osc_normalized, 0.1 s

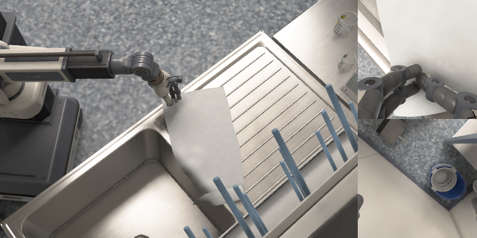R 629 23 1023, 0 0 -100, 0 100 0, 126, tips 0 -75 146, 12 74 147, -12 74 147. L 54 804 932, 0 42 -91, 100 0 0, 0, tips 0 6 145, 12 -3 146, -12 -3 146. Camera 808 888 2418, -41 -4 -91, -9 100 0

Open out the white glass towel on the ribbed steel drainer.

[0.000, 0.000, 0.000, 0.000, 0.000, 0.000, -1.00, 0.000, 0.000, 0.000, 0.000, 0.000, 0.000, 0.000, 0.000, 0.000, -0.008, -0.001, -0.035, 0.000, 0.000, 0.000, 1.00, 0.000, 0.000, 0.000, 0.000, 0.000, 0.000, 0.000, 0.000, 0.000]
